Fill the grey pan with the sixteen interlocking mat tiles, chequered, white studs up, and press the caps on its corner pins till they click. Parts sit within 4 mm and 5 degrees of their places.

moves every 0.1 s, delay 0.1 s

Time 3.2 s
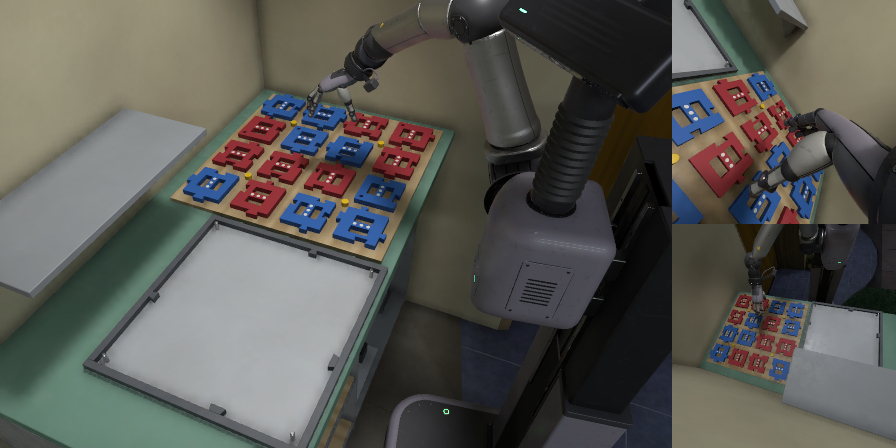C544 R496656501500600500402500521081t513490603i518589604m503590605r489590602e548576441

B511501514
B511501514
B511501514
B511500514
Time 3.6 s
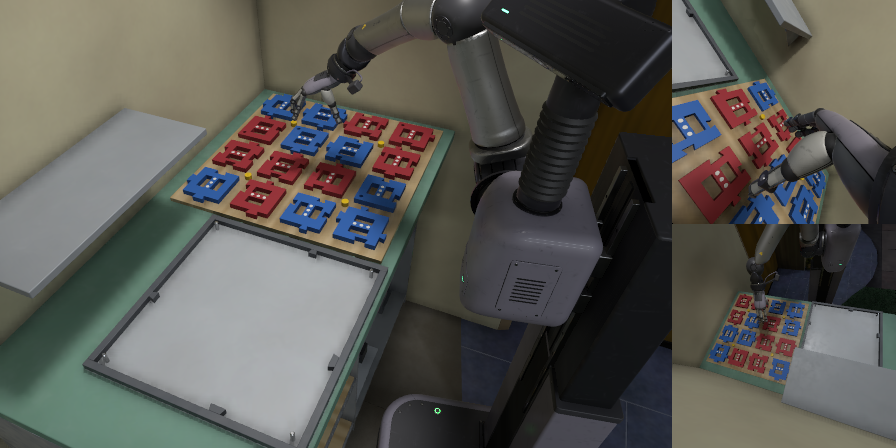C544 R487655498500600500402500517081t513490603i518589604m503590605r489590602e542576440

B511500513
B511500513
B510500512
B509500512
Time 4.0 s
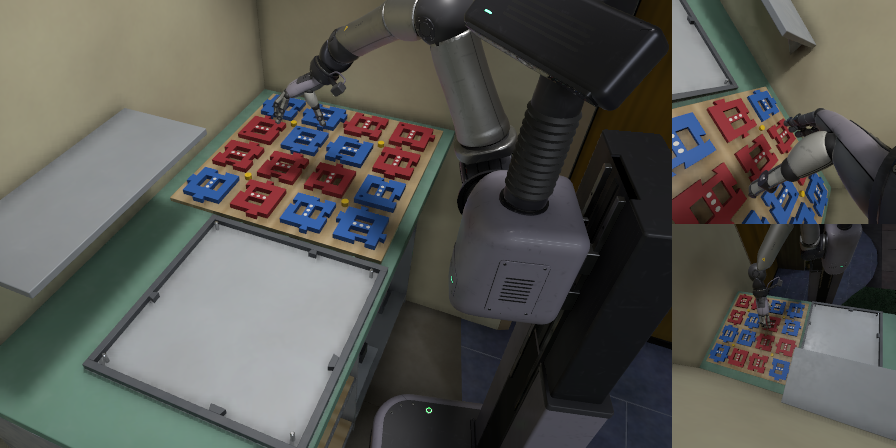C544 R478655495500600500401500514081t513490603i518589604m503590605r489590602e535576439

B508500511
B508500510
B507500508
B507500508
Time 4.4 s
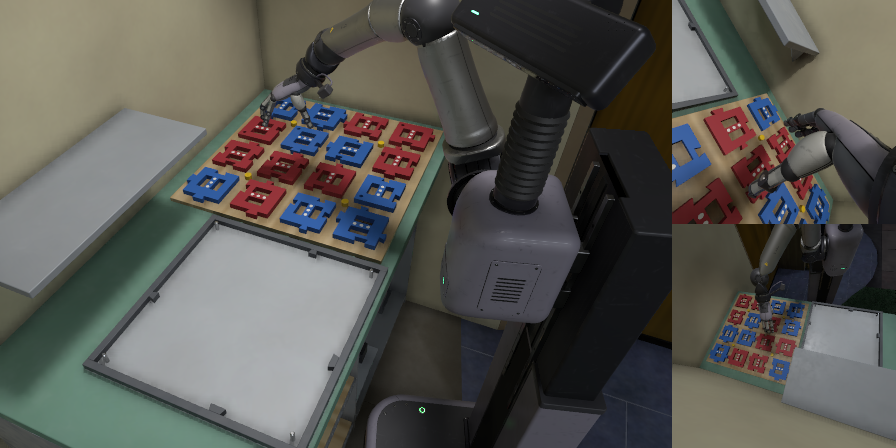C544 R472655493500600500401500511081t513490603i518589604m503590605r489590602e530576438

B506501507
B505500506
B503500504
B503500503
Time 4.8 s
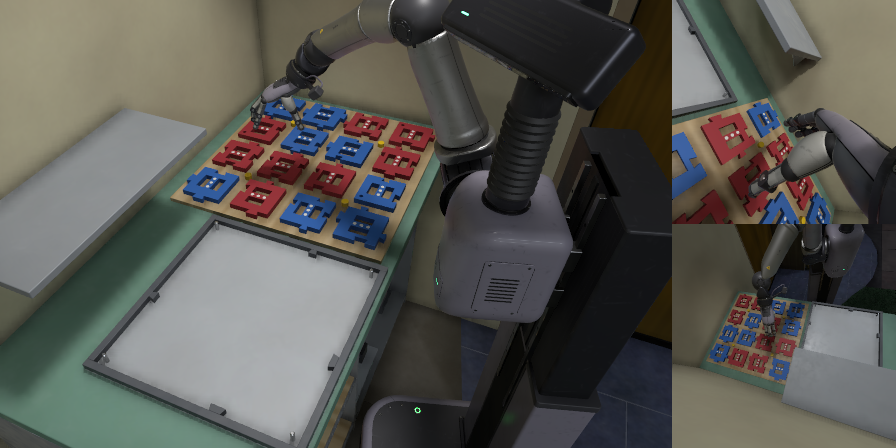C544 R468655491500600500400500509081t513490603i518589604m503590605r489590602e528576438

B502500502
hold
hold
hold
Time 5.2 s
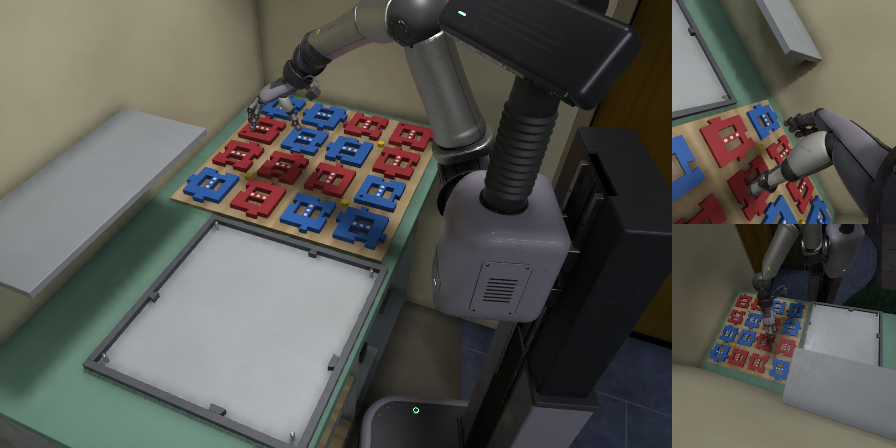C544 R467655491500600500400500509081t513490603i518589604m503590605r489590602e527576438

hold
hold
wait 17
Ri501500500r500487501
Ri502500500m501500500r500463494
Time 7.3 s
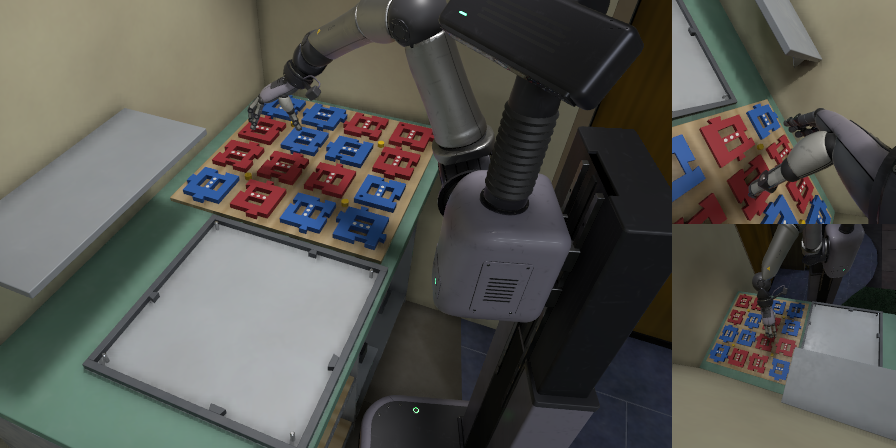C544 R467655491500600500400500509081t513490603i518589604m503590605r489586603e527576438

Rm502500500r502448471
Rr502461456
Rr502485465
Rr501497484
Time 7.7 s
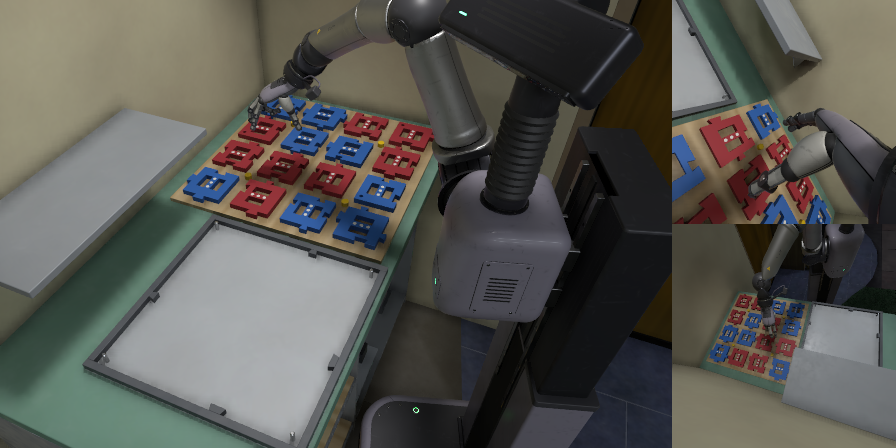C544 R467655491500600500400500509081t513490603i520589604m505590605r491534562e527576438

Rr500499494
R499502499t500502501i500496501m500498500r500499496
R503507501500501500500t500511501i500486501m500489500r500500497e504500506
R509514504500503500500t500511501i500486501m500488500e501501506
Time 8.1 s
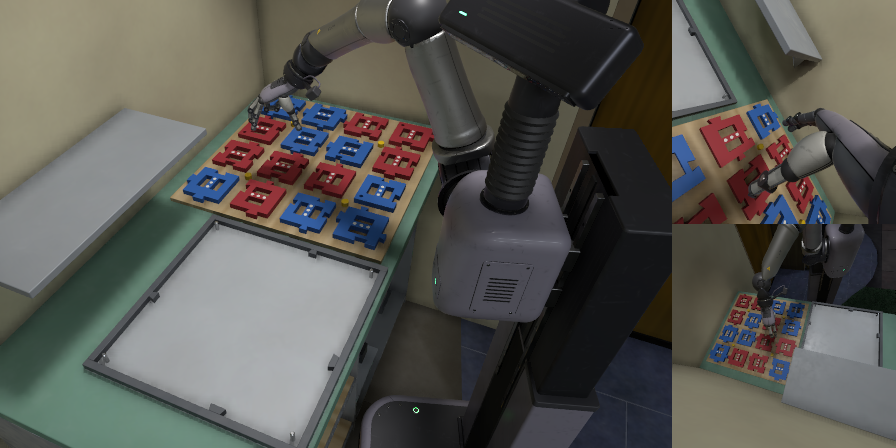C544 R467656491500600500400500509078t513493604i520583606m505586605r492533556e527576438

R516524508500505500500t500513500i500489500m500488500e497503507
R522532511500508500500t500511500i500490500m500488500e493505508
R528538514500510500500t500513500i500489500m500488500e493506514
R533543515501511499500t500513500i500489500m500488500e495507520
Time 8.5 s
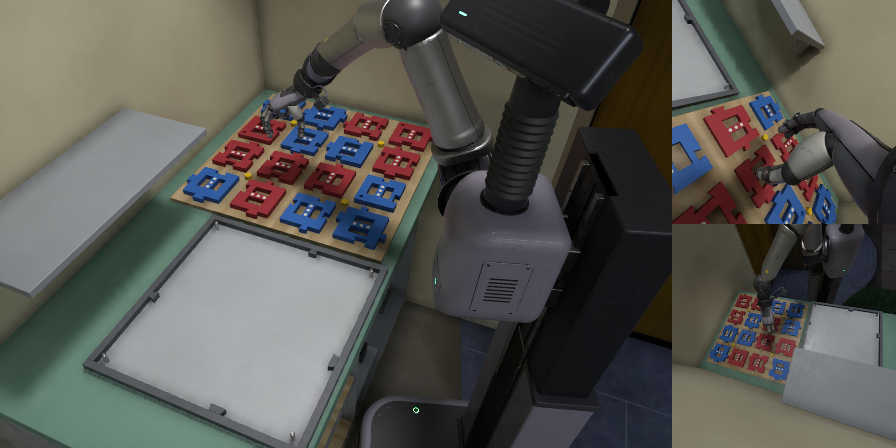C544 R474664494499600499401500516047t513509605i520567606m505569605r492533555e524578439

R537547515501512499500t500512500i500495500m500488500e496508525
R538549513501512499500t500505500i500494500m500495500e501509532
R537547511500512500500t500503500m500496500e505509536
R535543509500511500500i500498499
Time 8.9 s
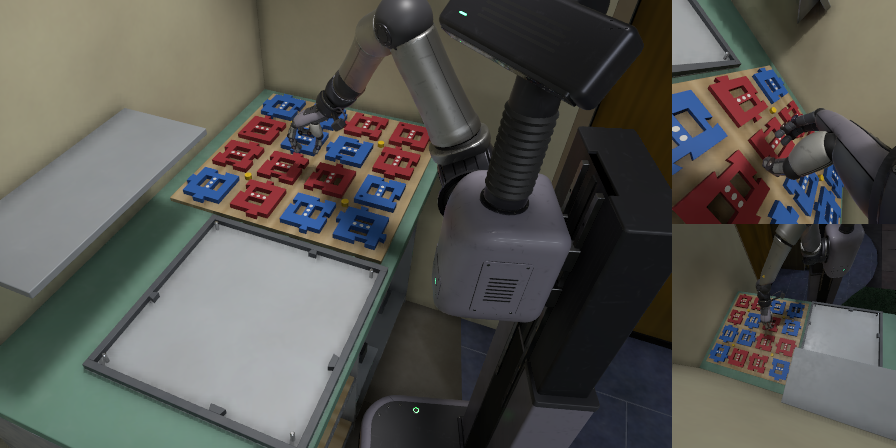C544 R486679499500600500404500529028t513519605i520559606m505560605r492533555e522581446

R530537506500509499500t500508498i500495498m500494498r500500499
R524531503501507499500t500501500i500499500m500499500r500501500
R515524501t500505499i500497500m500498499r500500499
R507518500t500498501i500502501m500502501r500500501
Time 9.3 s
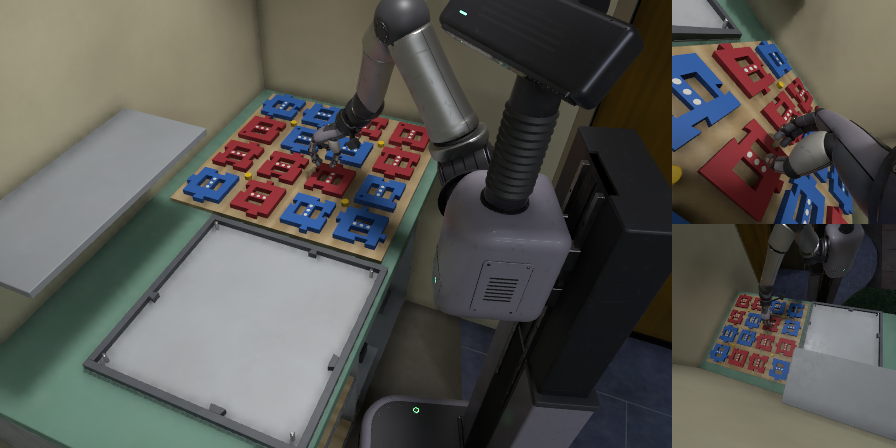C544 R495690501500600500407500537021t513523604i520556605m505556605r492534555e522584454

R502513499500501500500
R499510498
hold
R498504498
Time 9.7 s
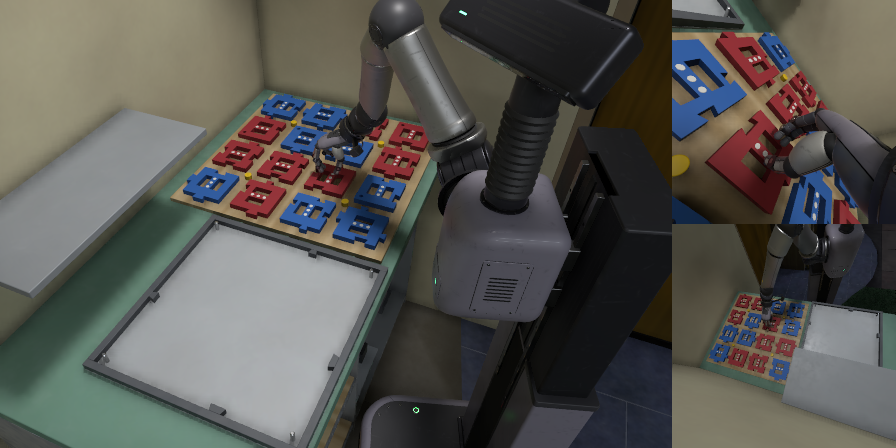C544 R496693501500600500408500538024t513521605i520558605m505558605r492534556e521585455

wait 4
R498502498
hold
R497502497
R498502498
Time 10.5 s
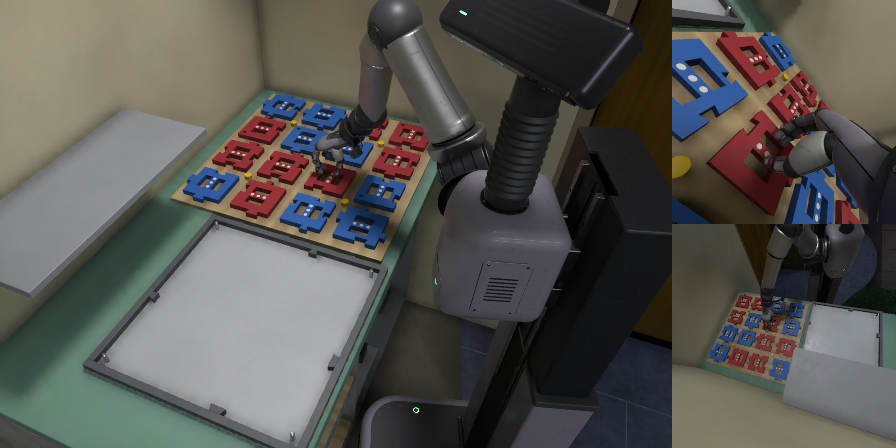C544 R495694501500600500408500538024t513521605i520558605m505558605r492534556e520586456

hold
hold
R501506500
R503510501
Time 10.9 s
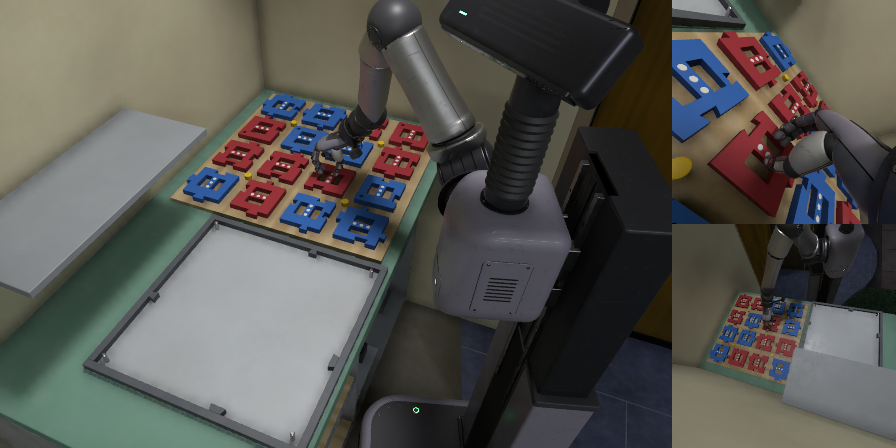C544 R495694500500600500408500538024t513521605i520558605m505558605r492534556e520586456

R503513502501501500500
R501514501
R499513500
R499512499
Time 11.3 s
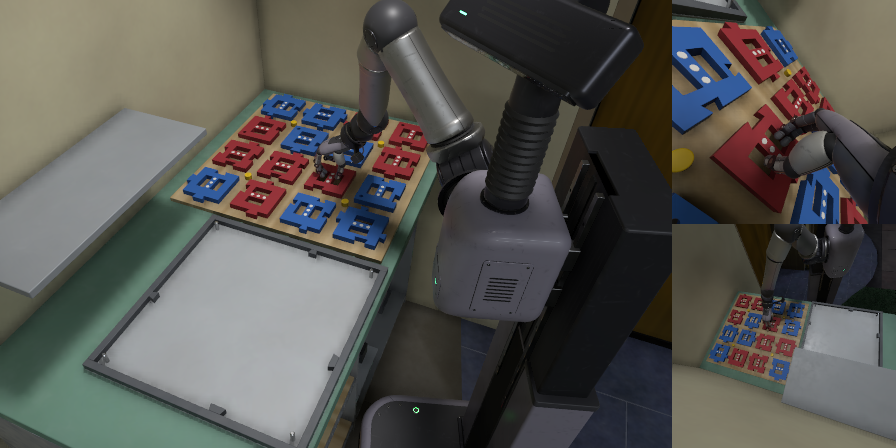C544 R496698501500600500408500539024t513521605i520558605m505558605r492534556e518589458

R499509499
R499506499
hold
hold
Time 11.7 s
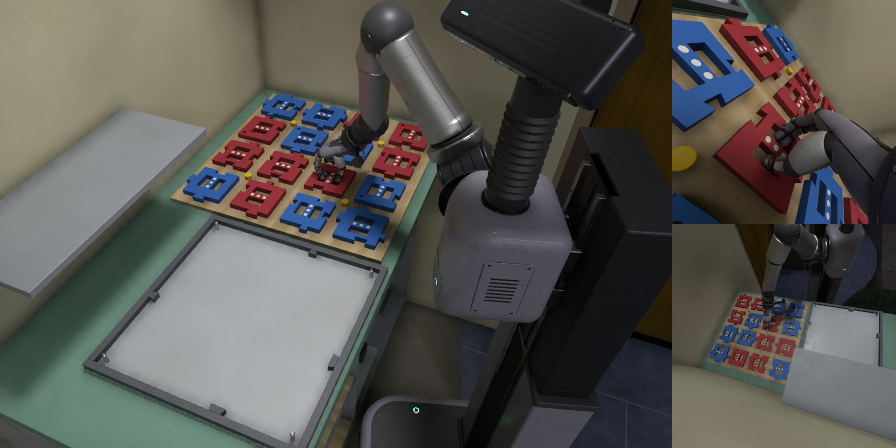C544 R496699501499600501408499539023t513521605i520558605m505556605r492534556e517590459

Rt500506500i500494500m500496501
hold
Rt500506500i500494500m500496501
Rt500501500i500494500m500494500
Ri500494500m500493499
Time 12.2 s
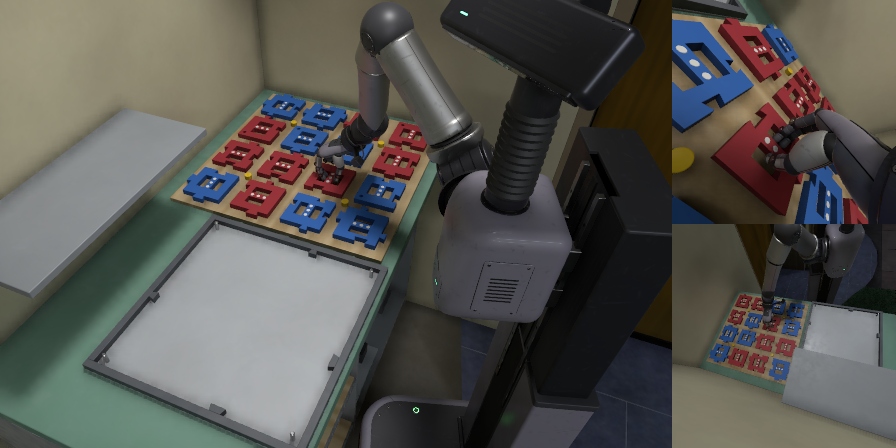C544 R496699501499600501408498539016t513525605i520551606m505555606r492534556e517590459

Ri500497500m500492499
Ri500500499m500492499
Rt500504499i500498499m500498499
Rt501512497i499492498m500497498r500500499
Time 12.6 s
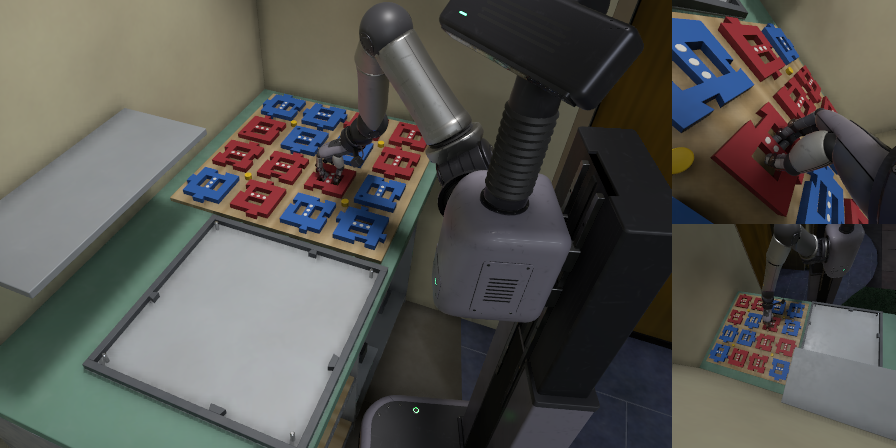C544 R496699502499600501408499539013t513524605i520550606m506549606r492534556e517590459

Rt501519494i498488497m499493496r500500497
Rt502523491i497485494m499489494
R500499499m499489495r500500497
R500494499i497486494
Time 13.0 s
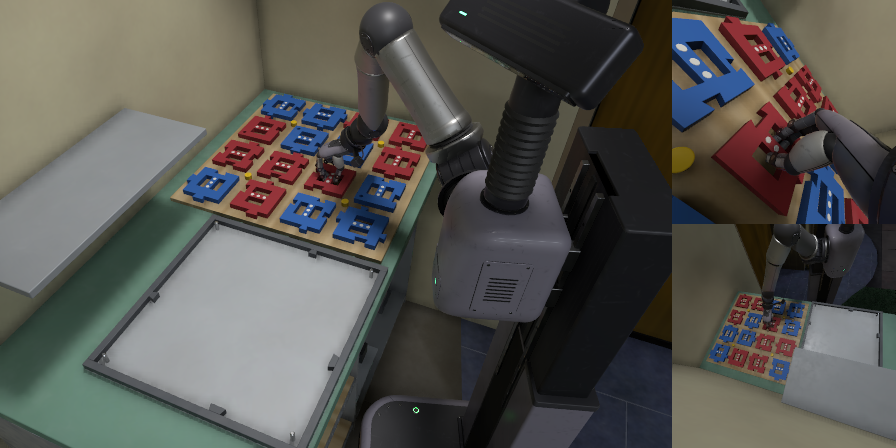C544 R496699501499600501408499539010t513526605i521549606m505549605r492534553e517590459

R500488499r500500498
R498484499500499500500r500500498
R494484495500496500500
R488486491500493500500r500500498
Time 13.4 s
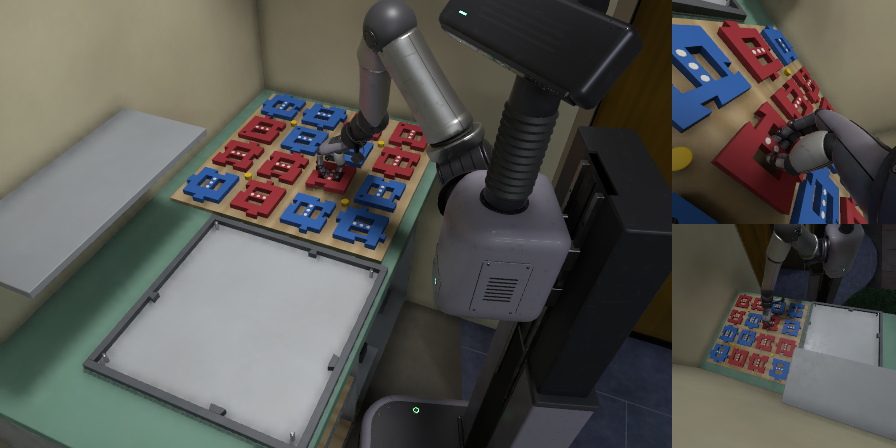C544 R497696502500600501408500539010t512526605i521548606m505549605r492534551e519588457

R481488486500488500500
R475490482500484499500
R471492478500480500500t504523492r500501498
R468494475500478500500
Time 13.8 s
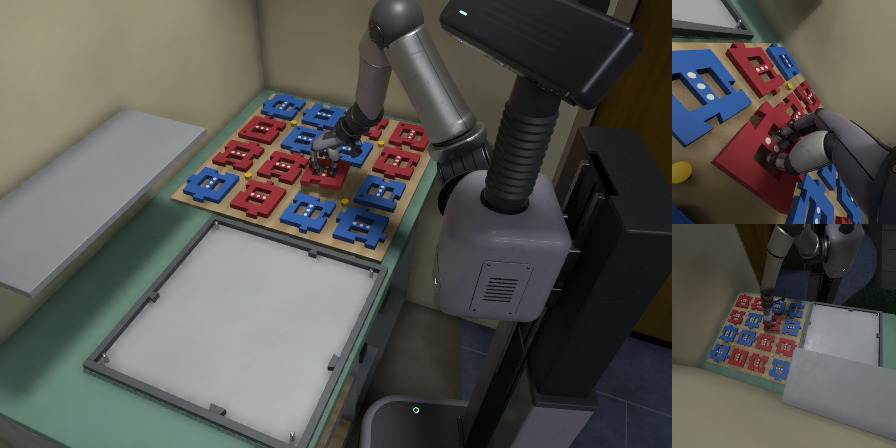C544 R491691497500600500403500526010t512526605i521548606m505549605r492534549e521585454

R468496471500477500500
R469498469500476500500
R470500467500476500500t504523491r500501499
R471501466500475500500
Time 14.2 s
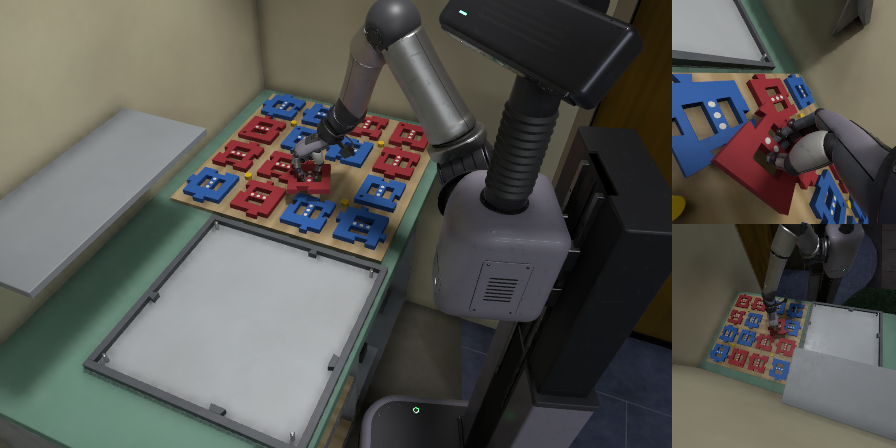C544 R481690489500600500400500500010t512525605i521548606m505549605r492535547e518585451

R473501465500476500500
R474501465500476500500
R476501465500476500500
R478501465500476500500
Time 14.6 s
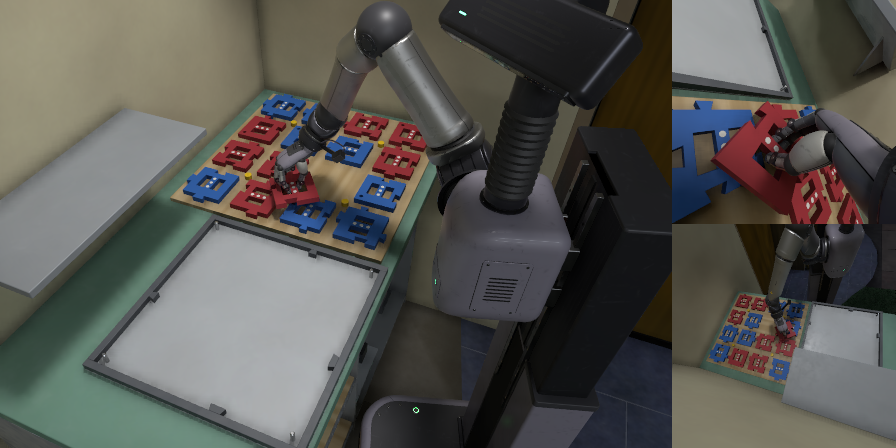C544 R473690478500600501404500473010t513525605i521548606m505549605r492536546e514587447

R480501465500476500500e495503496
R481501465500476500500e495503496
R483500464499476500500e495502495
R484499463499476500500e495502493
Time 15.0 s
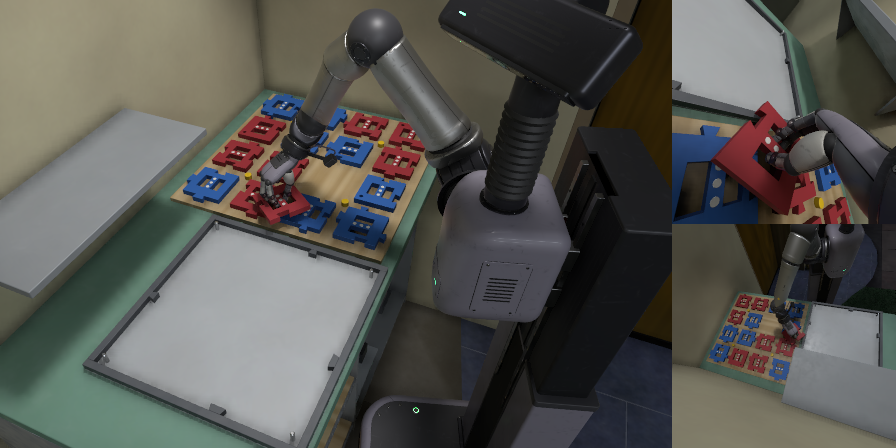C544 R466690467500600501415500448010t513525605i521548606m505549605r492536546e511588444

R486500462500476500500e495502492
R487502461500476500500
R488503462500476500500
R489505463500476500500
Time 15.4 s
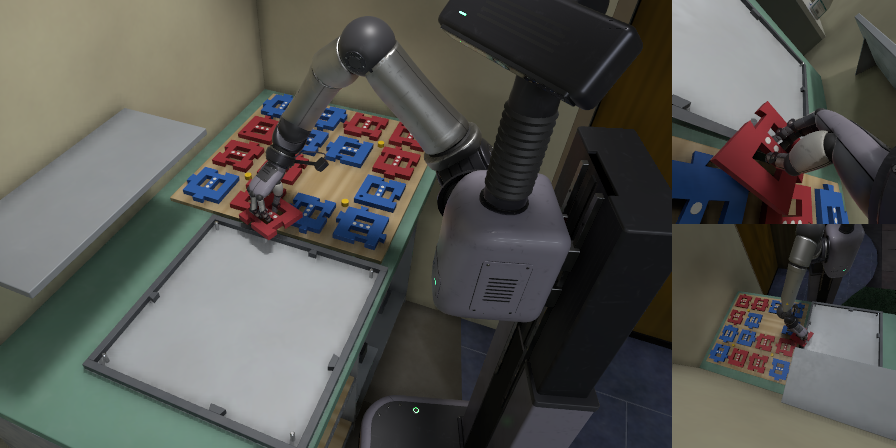C544 R462690455500600500432500427010t513526605i521548606m505549605r492536546e507590439

R491507465500477500500
R493510469500479500500
R494510474500483500500
R496510481500486500500
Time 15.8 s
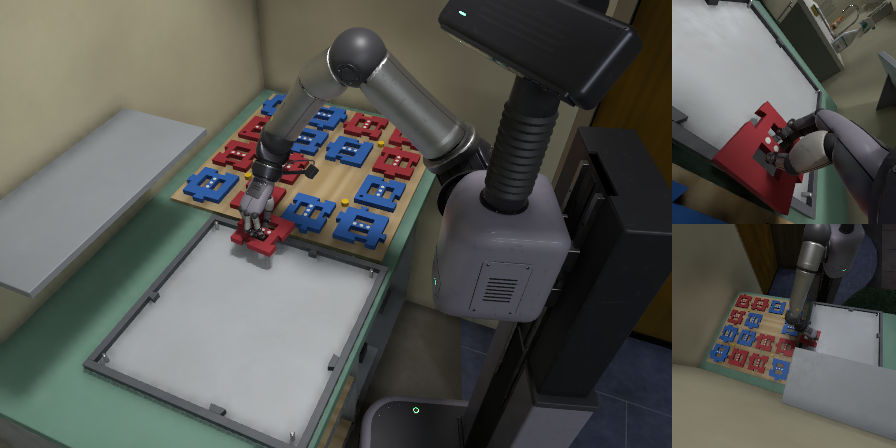C544 R460692444500600500453500412010t513526605i521548606m505549605r492536546e504593436

R497510488
R499510494
R500509498t504523491i496486494r500501500
R500508499
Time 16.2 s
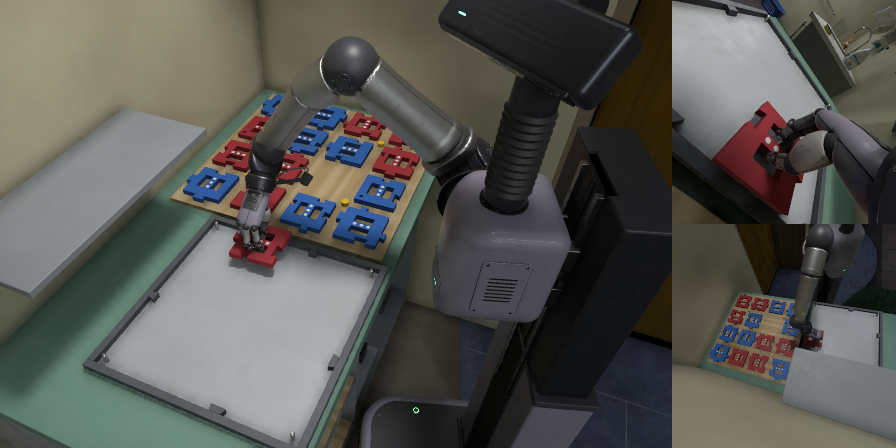C544 R459695440500600500461500408010t513526605i521548606m505549605r492536546e502595435

hold
R499503499
hold
hold
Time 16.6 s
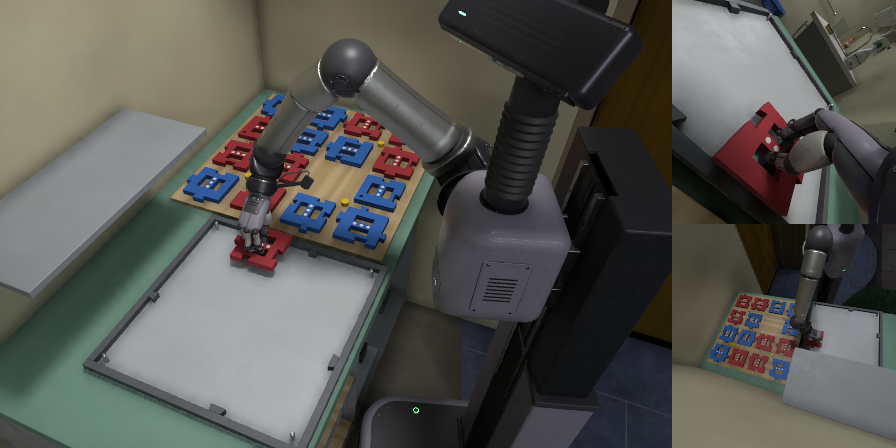C544 R459696440500600500461500408010t513525605i521548606m505549605r492537546e501596435

hold
R499502498499500501500
R499504497499501501500
R499504497499501501500
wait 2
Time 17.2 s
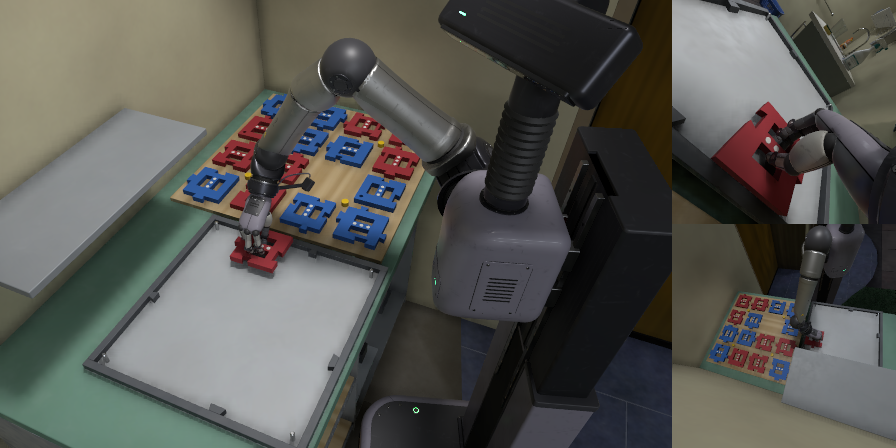C544 R459697439499600499460499408010t513525605i521548606m505549605r492537546e501596436

hold
R498501498500500501500
R498502498500501501500
R498503498
R499505499
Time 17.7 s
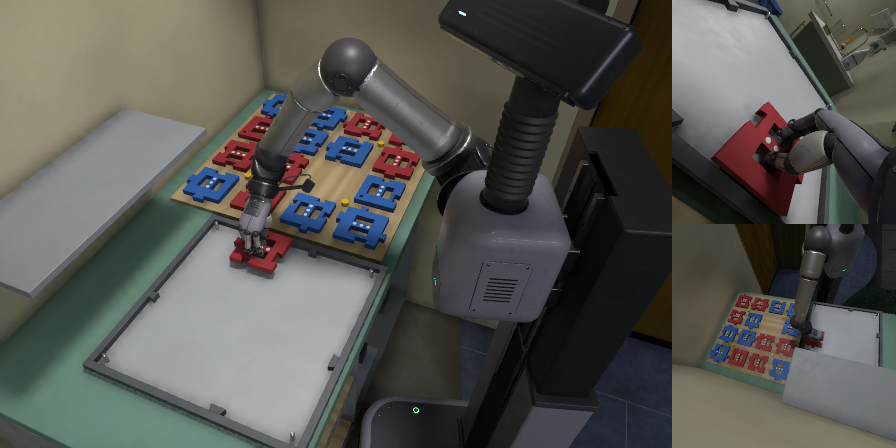C544 R459698439498600499460498408010t513525605i521548606m505549605r492537546e502596436

R499508499e503499512
R498509500e502501512
R498508500
hold
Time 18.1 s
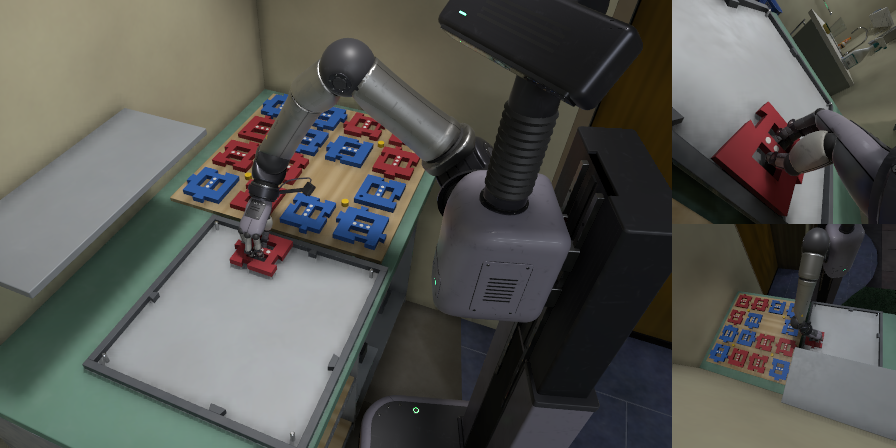C544 R459700439498600499459498409010t513525605i521548606m505549605r492537546e501597438

hold
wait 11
R499502500
R500503500500499500500
R500504500
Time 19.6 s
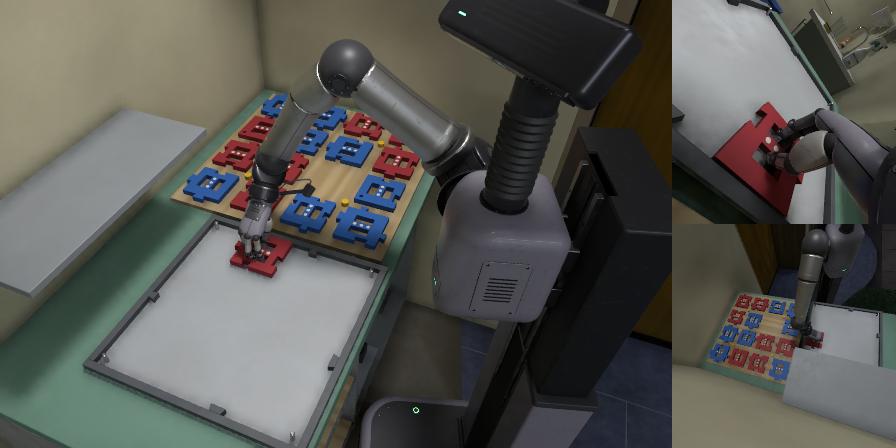C544 R459700439497600499460498409010t513525605i521548606m505549605r492537546e501597438

R500504500
R499504499
hold
R499503499
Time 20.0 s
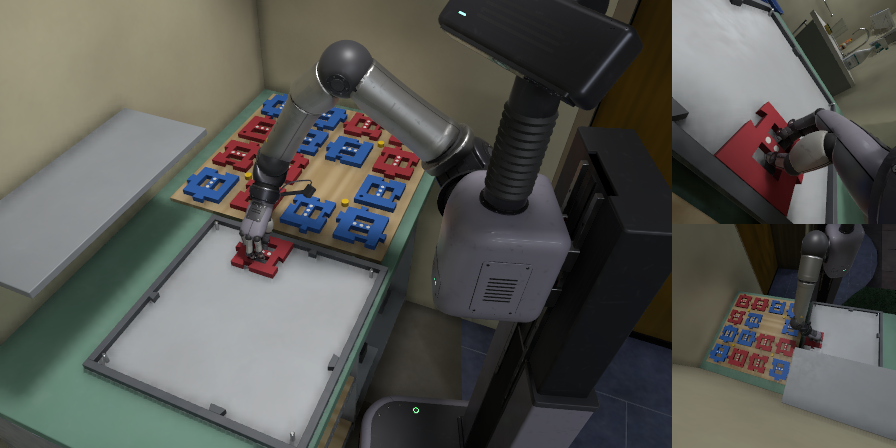C544 R459701439497600499460498408010t513525605i521548606m505549605r492537546e500598439

R499502499
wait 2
Rt502519494i497487495m500493497
Rt502516495i497489496m500494497
Rt502514496i498490496m500496498
Rt502512497i498491497
Rt502511497i498492497m500497498
Rm500497499
Rt502510497i499493497r500499501
Rt502510498i499493498m500497499
Rt500497500i500501500m500501500
hold
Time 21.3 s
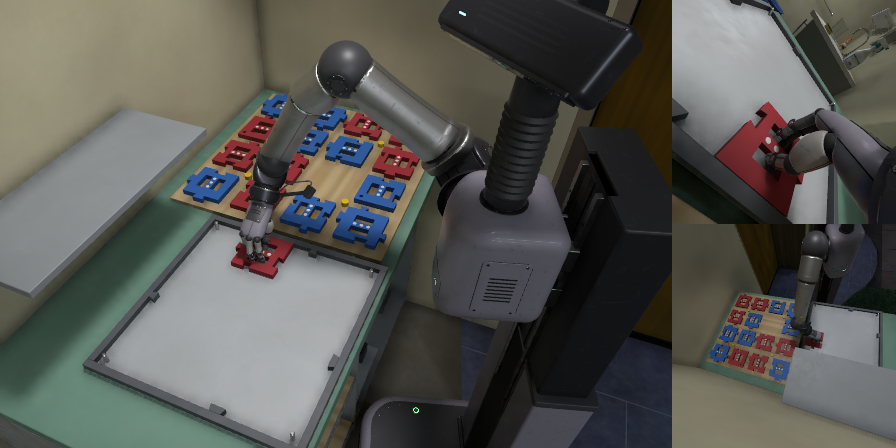C544 R459701439497600499460498408013t513524605i520549606m506549605r492536547e500598439

Ri500501500
Rt500498500i500501500m500502500
Rt500499500i500501500
R498502499i500501500m501502500
R498502499i500501500
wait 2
Rm500502500
